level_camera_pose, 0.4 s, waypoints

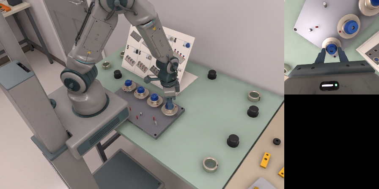R 28 776 754, -1 100 0, -1 0 100, 41. Base. Camera 850, -8 68 73, 99 12 0
R507694438499600500499500600041 B500500500

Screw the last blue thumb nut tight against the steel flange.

R507694438499600500497500600001
